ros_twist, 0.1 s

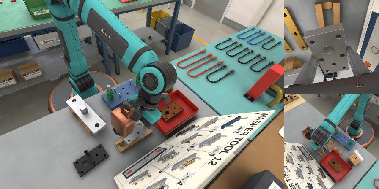R 686 68 75, 7 -35 -93, 98 21 0, 56. Camera 892 -63 575, -51 37 -77, 52 85 6

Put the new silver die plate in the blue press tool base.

twist: {linear: {x: -0.006, y: 0.005, z: -0.001}, angular: {x: 0.03, y: -0.03, z: 0.26}}
gripper: {position: 0.046}
